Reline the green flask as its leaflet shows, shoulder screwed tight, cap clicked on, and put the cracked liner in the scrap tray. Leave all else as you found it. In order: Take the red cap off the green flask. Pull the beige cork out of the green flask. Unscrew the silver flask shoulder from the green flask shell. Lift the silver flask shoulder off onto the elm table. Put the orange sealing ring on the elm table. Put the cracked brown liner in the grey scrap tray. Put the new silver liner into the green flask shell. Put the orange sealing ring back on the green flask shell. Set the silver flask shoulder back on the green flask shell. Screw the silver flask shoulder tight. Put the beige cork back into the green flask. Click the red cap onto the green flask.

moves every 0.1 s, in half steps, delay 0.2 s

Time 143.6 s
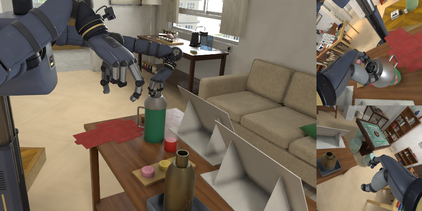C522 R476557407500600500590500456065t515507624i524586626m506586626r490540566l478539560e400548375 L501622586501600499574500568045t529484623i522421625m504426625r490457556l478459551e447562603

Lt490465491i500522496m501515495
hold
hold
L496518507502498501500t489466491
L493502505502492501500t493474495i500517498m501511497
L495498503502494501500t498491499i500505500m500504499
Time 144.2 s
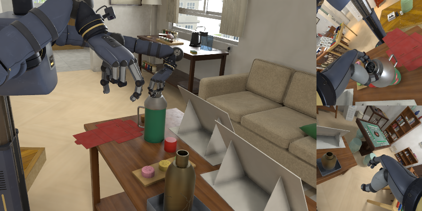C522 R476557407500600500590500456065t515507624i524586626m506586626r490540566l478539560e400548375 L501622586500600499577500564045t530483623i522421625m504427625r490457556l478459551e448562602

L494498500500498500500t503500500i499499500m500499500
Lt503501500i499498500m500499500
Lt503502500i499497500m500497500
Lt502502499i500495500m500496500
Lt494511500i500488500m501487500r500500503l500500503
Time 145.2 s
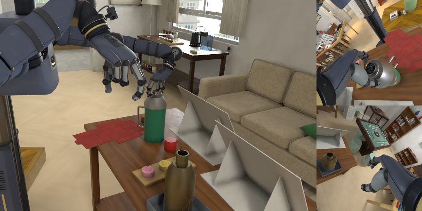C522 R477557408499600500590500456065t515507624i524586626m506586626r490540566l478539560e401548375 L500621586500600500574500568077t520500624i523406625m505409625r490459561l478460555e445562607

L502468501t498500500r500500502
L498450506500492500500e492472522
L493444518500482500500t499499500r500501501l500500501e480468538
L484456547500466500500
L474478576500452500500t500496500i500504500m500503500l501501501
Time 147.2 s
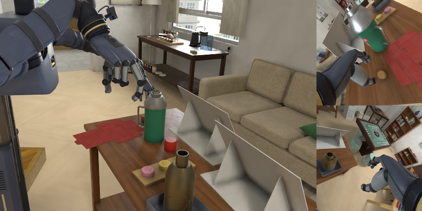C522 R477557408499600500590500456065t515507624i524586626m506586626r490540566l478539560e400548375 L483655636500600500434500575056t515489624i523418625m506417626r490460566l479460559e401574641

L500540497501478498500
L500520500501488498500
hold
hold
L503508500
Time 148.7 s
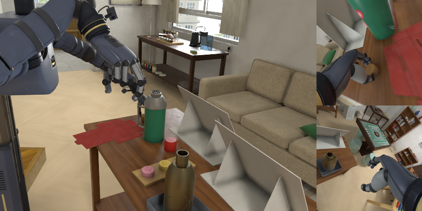C522 R477557408499600500590500456065t515507624i524586626m506586626r490540566l478539560e400548375 L484678637500600500416500554032t515478625i524430626m506431626r490460566l479460559e403585635

Lt502478494i499511497m500510496l501500497
L498496499t502478494i499512497m500511497r500500497
L498480499r500500497l501499498
L500458500500498500500m500510497l500500498
L503426497500494500500t502478494r500500497l500500498
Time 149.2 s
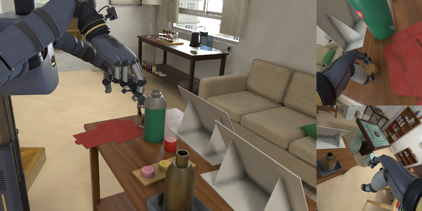C522 R477557408499600500590500456065t515507624i524586626m506586626r490540566l478539560e400548375 L484678637500600500416500555030t515477624i524431625m506432625r490460563l479460557e403585636

L502402491500492500500l500500498
L503392484500490500500r500499497l500499498e472422536
L507392474500490500500
L512394465499490502500
L515398458499490502500r499499499l500499498
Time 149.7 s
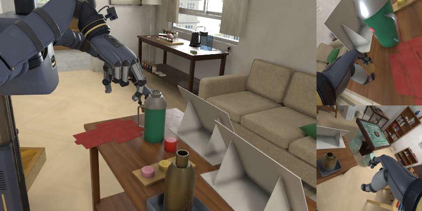C522 R477557408499600500590500456065t515507624i524586626m506586626r490540566l478539560e400548375 L484658635501600501413500550030t515477624i524431625m506432625r490460559l479460553e396570644

L518402452499488502500
L519406445499488502500
L521408439500490500500r500499499e509464502
L522412435500490500500e517470499
L523414427497490500500e525474495
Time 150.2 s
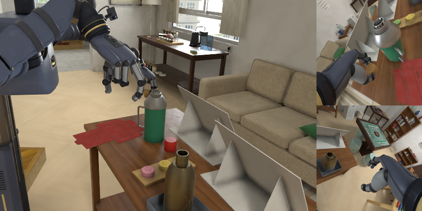C522 R477557408499600500590500456065t515507624i524586626m506586626r490540566l478539560e400548375 L488632625500600501409500542030t515477624i524431625m506432625r490458557l478458551e393557648

L523418422497490500500e533474492
L526426417500490500500
L528440416500490500500
L529466417499490502500
L526490424499492502500
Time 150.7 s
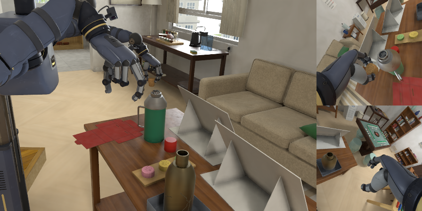C522 R477557408499600500590500456065t515507624i524586626m506586626r490540566l478539560e400548375 L494607603500600500405500532030t515477624i524431625m506432625r490458556l478458551e400550646

L517512449500494500500
L507526477
L500520494
hold
L500500500
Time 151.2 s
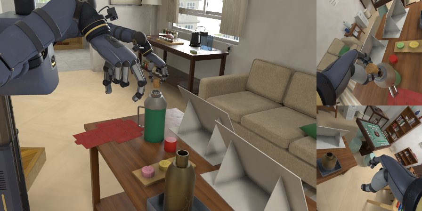C522 R478557408499600500590500456065t515507624i524586626m506586626r490540566l478539560e400548375 L500605587500600500403500526030t515477624i524431625m506432625r490458556l478458551e412550641

hold
L501500498500498500500t503478494i498512497r500499500
hold
L499500504
L501500508
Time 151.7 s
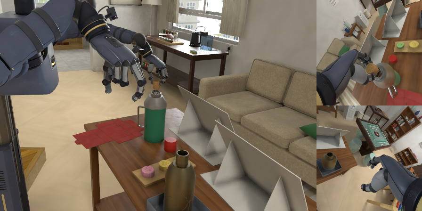C522 R477557408499600500590500456065t515507624i524586626m506586626r490540566l478539560e400548375 L500606586500600500403500525030t515477624i524431625m506432625r490457556l478458551e412550641

L501502511
L499504507498500490500
L495506503494500482500
L490508502494500479500
L490510502495500478500
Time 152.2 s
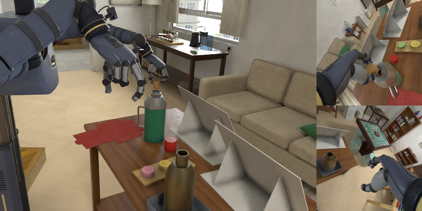C522 R477557408499600500590500456065t515507624i524586626m506586626r490540566l478539560e400548375 L500607588503600500403503525030t515477624i524431625m506432625r490457556l478458551e410551642

L492510501493490483500e477510509
L497510500494478492500
L500506500496472499500
L497506500496470505500
L500504500498472511500
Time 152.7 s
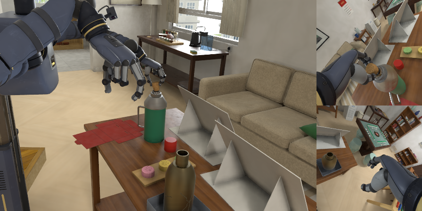C522 R477557408499600500590500456065t515507624i524586626m506586626r490540566l478539560e400548375 L499609588519598495403519517030t515477624i524431625m506432625r490457556l478458551e404555644

L504504498500476518500
L507504498503482521500
L510506498504490520500
L510510498504494514500
L507510498503498508500
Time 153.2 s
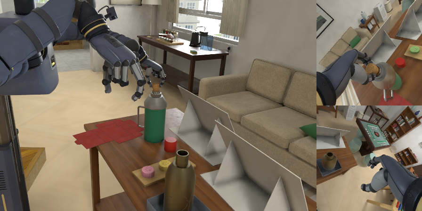C522 R477557408499600500590500456065t515507624i524586626m506586626r490540566l478539560e400548375 L499611588508600498401508493030t515477624i524431625m506432625r490457556l478458551e410555641

L503510500
L500510500502500501500
L500510500
L500510500
L500508500
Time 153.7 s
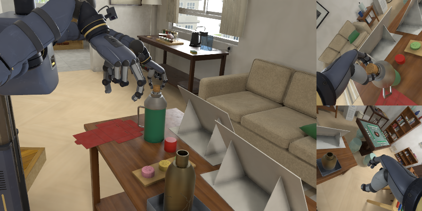C522 R477557408499600500590500456065t515507624i524586626m506586626r490540566l478539560e400548375 L500613588500600500400500491030t516477624i524431625m506433625r490457556l478458551e415556639

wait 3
Lm500509497
Lt501489498i499506499m500504499
Lt500501500i500499500m500499500
Lt500502500i500498500m500498500
Lt500502500i500497500m500497500
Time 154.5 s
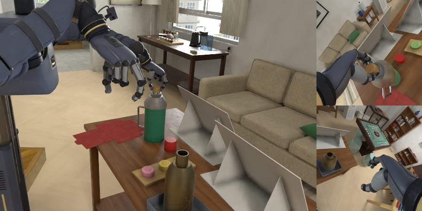C522 R477557408499600500590500456065t515507624i524586626m506586626r490540566l478539560e400548375 L500615588500600501400500490032t515478624i524430625m506432625r490457556l478458551e415556639

Lt500503500i500496500m500496500
Lt500508500i500492500m500490500r500501502l500501502
Lt500511500i500491500m500489500r500503504l500501503
Lt500507500r500502507l501502506
L500500500i499496500l500501504
Lr500500504l500500502
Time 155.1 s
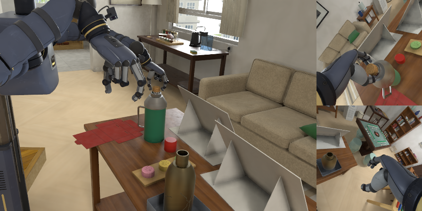C522 R477557408499600500590500456065t515507624i524586626m506586626r490540566l478539560e400548375 L500615588500600501400500490050t515486624i524421625m506422625r490458558l478459552e415556639

Lt500499500r500500502l500500502
Lr500500502
L500490500r500500502
L500474500l500500501
L503462497l500500501
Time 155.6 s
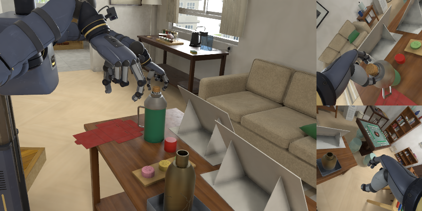C522 R477557408499600500590500456065t515507624i524586626m506586626r490540566l478539560e400548375 L500615588500600501400500490056t515489624i523418625m506418625r490459565l478460558e415556639

L507458492500498500500t500501500m500499500e512476495
L521470473500492500500i500499500
L537492448500486500500
L549518431500484500500t500505500i500495500m500495500l501501501
L550542430500484500500t500501500i500499500m500499500
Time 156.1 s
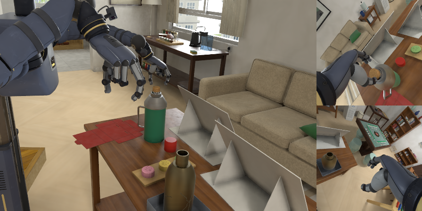C522 R477557408500600500590500456065t515507624i524586626m506586626r490540566l478539560e401549375 L503606584500600500401500486057t515489624i523417625m506417625r490459566l478460559e418552637

L546560437500482500500t500508500i500492500m500492500
L541572446500482500500t500504500i500498500m500497500
L533580452498482499500t500508500i500492500m500492500e544542437
L527588460500482497500t500506500i500494500m500494500e537540439
L522594469501482498500t500505500
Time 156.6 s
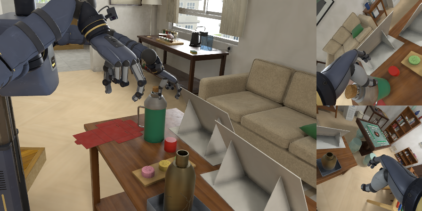C522 R477557408499600500590500456065t515507624i524586626m506586626r490540566l478539560e401549375 L516621567499600500404499470070t515496624i523411625m506411625r490460566l479461560e436560621

L517596477500482500500
L514598483500482500500
L512602486501482498500
L506596490500482497500e506550444
L504584495500484497500
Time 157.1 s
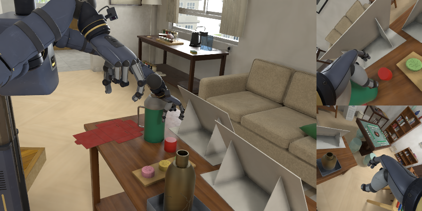C522 R477557408499600500590500456065t515507624i524586626m506586626r490540566l478539560e401549375 L521647560499600500411499454082t515502624i524405625m506405625r490460566l479461560e443574604

L501564498501488498500
L497548500500492500500
L499528502500494500500
hold
hold
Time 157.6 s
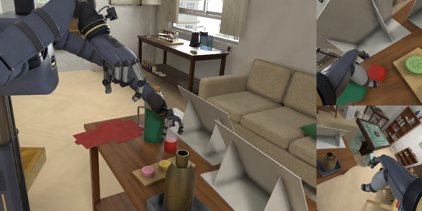C522 R477557408499600500590500456065t515507624i524586626m506586626r490540566l478539560e400548375 L522666559500600500417500444082t515502624i524405625m506405625r490460566l479461560e443585592

hold
L497502500
L493512502
L490524502
L495538503
L500546500t500496500i500504500m500504500
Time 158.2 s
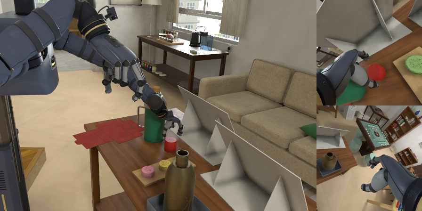C522 R477557408499600500590500456065t515507624i524586626m506586626r490540566l478539560e400548375 L521667559500600500417500444082t515502624i524405625m506405625r490460566l479461560e443586591

L500542500t500488500i500512500m500512500
L500530500t500488500i500512500
L500516500t500489500i500511500m500512500
Lt500499500i501500500m500501500
Lt500492500i500503500m500503499r500500499l500499499
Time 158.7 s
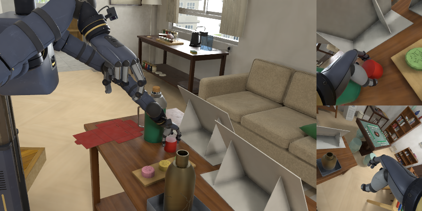C522 R477557408499600500590500456065t515507624i524586626m506586626r490540566l478539560e400548375 L521678559499600500417500444062t515492624i523415625m506415626r490460566l479461560e441591586

Lt501480498i499508499m500508498r500500497l500500498
Lt502471495i499514499m500514497l501500497
Lr500500497l501500497
L500496500t502471494i499517498m500517496r500500497
L498482499r500500497l500500498e504484514
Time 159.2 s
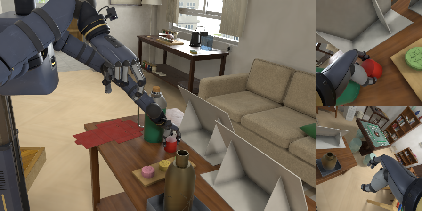C522 R477557408499600500590500456065t515507624i524586626m506586626r490540566l478539560e400548375 L521678559500600500417500444055t515488624i524418625m506417625r490460564l479461557e441592586

L498462499498502499500r500500497l500500498e508476528
L499432502498504499500i498516498r500500497l500500498e506464545
L497408503500506500500e506454555
L498394506500508500500r500499497l500499498e508446555
L498390509502508501500
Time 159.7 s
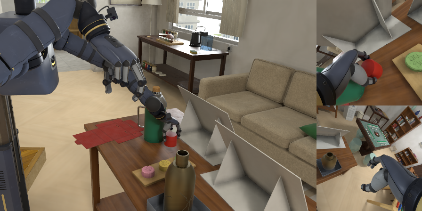C522 R478557408499600500590500456065t515507624i524586626m506586626r490540566l478539560e400548375 L521667559501600500416500445055t515488624i524419626m507418625r490460559l479461554e442587592

L498388509500508503500
L496388507499508502500r499499499l500499499
L492388512500508500500e496440544
L488388516500508500500e493434544
L482388521499508502500t503470494m499515497r500498499l500499499
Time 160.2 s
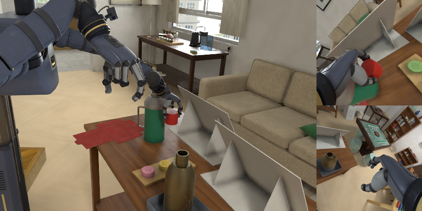C522 R477557408499600500590500456065t515507624i524586626m506586626r490540566l478539560e400548375 L520637561501600500413501451055t515488624i524419626m507418625r490458557l478459552e443573606

L478390526500508503500
L473396535502508501500
L469402542500508500500e466448552
L460416555499508502500
L451434566499508502500
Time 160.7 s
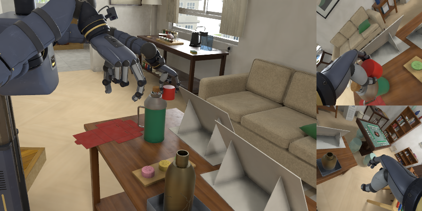C522 R477557408499600500590500456065t515507624i524586626m506586626r490540566l478539560e400548375 L514608568501600500409501458055t515488624i524419626m506418625r490457556l478458551e438557618

L447466573500508500500
L451498572502508501500
L467518548
L486526522499502502500
L496518505
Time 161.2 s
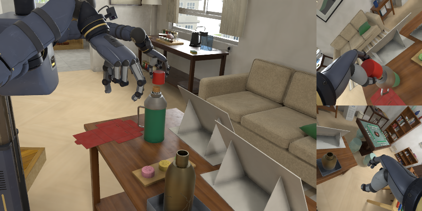C522 R477557408499600500590500456065t515507624i524586626m506586626r490540566l478539560e401549375 L501598586501600500406501465054t515488624i524419626m506419625r490457556l478458551e422551635

L500506500
hold
hold
hold
hold
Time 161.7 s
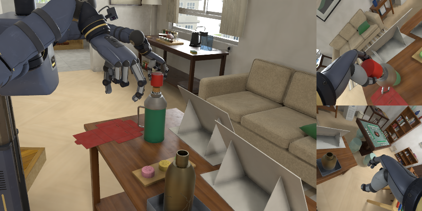C522 R477557408499600500590500456065t515507624i524586626m506586626r490540566l478539560e401549375 L500601587500600500406500465054t515488624i524419626m506419625r490457556l478458551e419553637

L500508500
L500518500e501500498
L499530502t501470494
L500536503
L499532502
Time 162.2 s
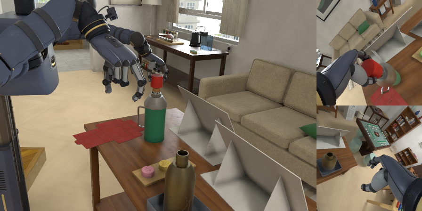C522 R477557408499600500590500456065t515507624i524586626m506586626r490540566l478539560e401548375 L500604588500600500406500465054t515488624i524419626m506419625r490457556l478458551e419553637

L500520500503500497500
L493516496505500488500
L487512494507502482500
L488510495506512484500
L496508499504522493500
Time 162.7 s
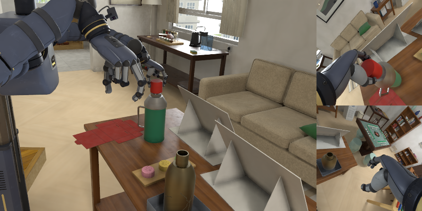C522 R478557408499600500590500456065t515507624i524586626m506586626r490540566l478539560e400548375 L499611587506600502406506465054t515488624i524419626m506418625r490457556l478458551e418556637

L503506503503528500500
L507504504502532507500
L507504504498532511500
L506502502495530515500e496480505
L504504501495518512500
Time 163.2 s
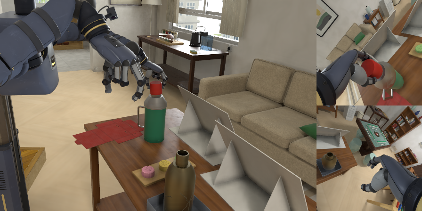C522 R477557408499600500590500456065t515507624i524586626m506586626r490540566l478539560e400548375 L499612587509600504402509485054t515488624i524419626m506418625r490457556l478458551e414557640

L502504501496506507500
L500504500
hold
hold
hold
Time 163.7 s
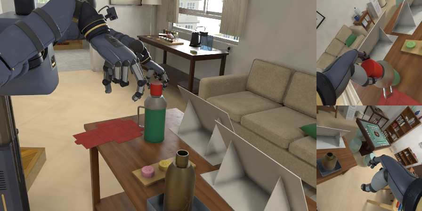C522 R477557408499600500590500456065t515507624i524586626m506586626r490540566l478539560e400548375 L500613587500600500400500500054t514488624i524419626m506418625r490457556l478458551e414554640

hold
hold
L497500500
hold
hold
L500500500
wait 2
L500504500
L502510501
L502512501
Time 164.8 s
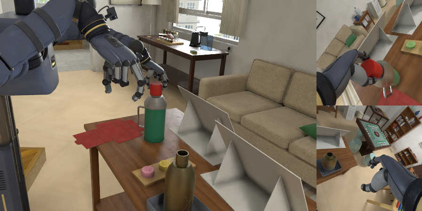C522 R477557408499600500590500456065t515507624i524586626m506586626r490540566l478539560e400548375 L500614587501600500400501499054t514488624i524419626m506418625r490457556l478458551e413555640

L502514501
L502514501
L500518503
L502524504t503470494i498516498m501515497
L503526505500500503500
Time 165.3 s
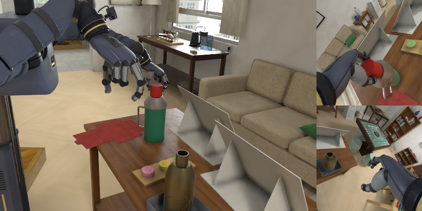C522 R477557408500600500590500456065t515507624i524586626m506586626r490540566l478539560e400548375 L500616588501600500400501500054t514488624i524419626m506419625r490457556l478458551e414556640

L502526504
hold
hold
L499512502
L497502497t502477497i499511499m500511498
L497502497t500492500i500504500m500504500
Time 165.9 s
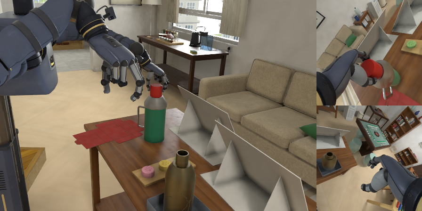C522 R477557408500600500590500456065t515507624i524586626m506586626r490540566l478539560e400548375 L500616588501600500400501500055t515489624i524420625m506420625r490457556l478458551e414556639

Lt500501500i500499500m500499500
Lt500502500i500498500m500498500
Lt500503500i500497500m500497500
Lt500504500i500497500m500497500
Lt500510500i499489500m500489500r500502504l500502504
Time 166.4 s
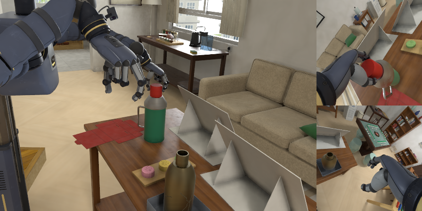C522 R477557408499600500590500456065t515507624i524586626m506586626r490540566l478539560e401548375 L500616588500600500400500499059t514491624i524417626m506417625r490457556l478458551e414556640

Lt501510500i499488500m500486500r500501503l500501503
Lt501507500i500492500m500492500r500502507l501502506
Lr500501504l501500503
L500496500r500500504l500500503
L500482500t500499500m500501500r500500502l500500502
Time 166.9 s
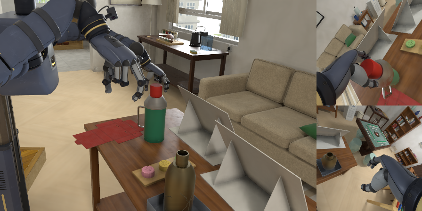C522 R477557408499600500590500456065t515507624i524586626m506586626r490540566l478539560e400548375 L499616587500600500400500500083t515502624i524404626m506403626r490458560l478460554e414556640

L502462501r500500502
L500436503
L493418508r500501501l501500501e492462506
L483410525r500501501e474458518
L472412545r500501501e455466522
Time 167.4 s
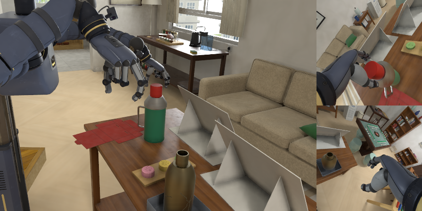C522 R477557408499600500590500456065t515507624i524586626m506586626r490540566l478539560e400548375 L500611587500600500400500500082t515502624i524404626m506404626r490459564l478460558e413553640

L466422555r500500501l500501501e445472524
L467438556
L476462543
L486484528
L494496513
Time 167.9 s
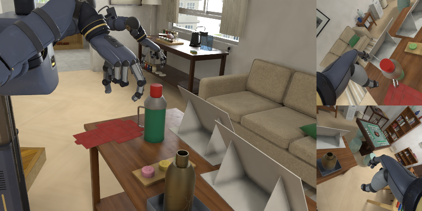C522 R477557408499600500590500456065t515507624i524586626m506586626r490540566l478539560e400548375 L493587599500600500400500499082t515501624i524404626m506404626r490460566l479461560e402544645

hold
hold
hold
hold
hold
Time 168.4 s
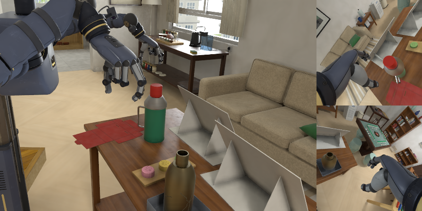C522 R477557408499600500590500456065t515507624i524586626m506586626r490540566l478539560e400548375 L491584603500600500400500500082t515501624i524404626m506404626r490460566l479461560e398544646

hold
hold
hold
hold
hold
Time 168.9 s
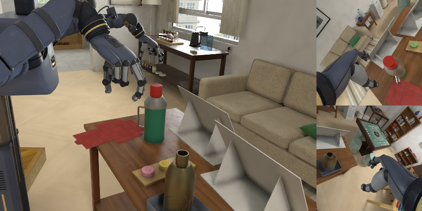C522 R477557408499600500590500456065t515507624i524586626m506586626r490540566l478539560e400548375 L491584603500600500400500500082t515501624i524404626m506404626r490460566l479461560e398544646

done
